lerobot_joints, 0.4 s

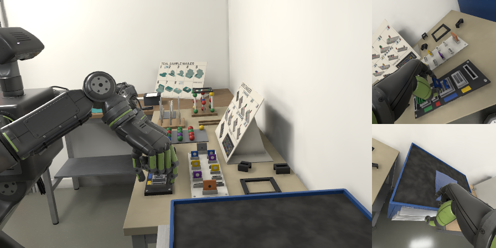R joints 105 72 -80 104 -109 89 -130, 492 -400 241, 0 1 -100, 93 -36 0, 36, tips 15 12 124, 15 81 125, 7 44 74, -10 40 66, -21 39 60. L joints 85 36 -85 121 51 -90 83, 460 86 95, 0 0 -100, -100 1 0, 14, tips 15 -26 124, 15 -65 126, 6 -45 63, -10 -43 56, -22 -42 51. Torso joints 383. Base. Camera 557 -1056 558, 1 96 -29, 100 -3 -6
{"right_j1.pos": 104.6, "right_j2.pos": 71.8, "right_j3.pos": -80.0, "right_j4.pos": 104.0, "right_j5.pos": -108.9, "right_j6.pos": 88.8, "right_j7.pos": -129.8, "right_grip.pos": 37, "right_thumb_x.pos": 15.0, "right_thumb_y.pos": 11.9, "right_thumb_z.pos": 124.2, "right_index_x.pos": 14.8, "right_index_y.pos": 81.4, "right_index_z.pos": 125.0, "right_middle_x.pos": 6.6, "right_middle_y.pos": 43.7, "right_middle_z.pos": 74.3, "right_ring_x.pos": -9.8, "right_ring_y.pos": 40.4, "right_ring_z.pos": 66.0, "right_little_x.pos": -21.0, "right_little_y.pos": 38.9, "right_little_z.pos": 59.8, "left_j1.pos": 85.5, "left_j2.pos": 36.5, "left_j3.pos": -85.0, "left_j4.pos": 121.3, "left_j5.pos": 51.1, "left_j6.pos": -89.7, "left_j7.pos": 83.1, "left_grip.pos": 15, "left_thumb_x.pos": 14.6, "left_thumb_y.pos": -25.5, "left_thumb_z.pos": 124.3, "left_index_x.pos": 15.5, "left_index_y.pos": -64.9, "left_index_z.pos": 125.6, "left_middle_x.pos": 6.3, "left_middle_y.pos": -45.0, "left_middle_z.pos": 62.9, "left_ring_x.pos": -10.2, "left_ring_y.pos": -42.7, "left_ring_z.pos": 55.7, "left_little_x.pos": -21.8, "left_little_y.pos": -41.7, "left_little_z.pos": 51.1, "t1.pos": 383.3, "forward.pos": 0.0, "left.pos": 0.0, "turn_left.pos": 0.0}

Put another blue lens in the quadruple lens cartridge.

{"right_j1.pos": 104.6, "right_j2.pos": 71.8, "right_j3.pos": -80.0, "right_j4.pos": 104.0, "right_j5.pos": -108.9, "right_j6.pos": 88.8, "right_j7.pos": -129.8, "right_grip.pos": 37, "right_thumb_x.pos": 14.5, "right_thumb_y.pos": 12.2, "right_thumb_z.pos": 124.2, "right_index_x.pos": 14.8, "right_index_y.pos": 81.2, "right_index_z.pos": 124.9, "right_middle_x.pos": 6.7, "right_middle_y.pos": 43.8, "right_middle_z.pos": 73.6, "right_ring_x.pos": -9.9, "right_ring_y.pos": 40.6, "right_ring_z.pos": 65.9, "right_little_x.pos": -20.6, "right_little_y.pos": 38.8, "right_little_z.pos": 59.9, "left_j1.pos": 84.7, "left_j2.pos": 36.3, "left_j3.pos": -85.5, "left_j4.pos": 121.3, "left_j5.pos": 50.2, "left_j6.pos": -89.4, "left_j7.pos": 83.4, "left_grip.pos": 1, "left_thumb_x.pos": 16.5, "left_thumb_y.pos": -43.0, "left_thumb_z.pos": 120.0, "left_index_x.pos": 17.4, "left_index_y.pos": -48.1, "left_index_z.pos": 119.5, "left_middle_x.pos": 6.3, "left_middle_y.pos": -45.3, "left_middle_z.pos": 62.5, "left_ring_x.pos": -10.4, "left_ring_y.pos": -42.8, "left_ring_z.pos": 55.6, "left_little_x.pos": -21.5, "left_little_y.pos": -42.0, "left_little_z.pos": 50.7, "t1.pos": 383.3, "forward.pos": 0.0, "left.pos": 0.0, "turn_left.pos": 0.0}
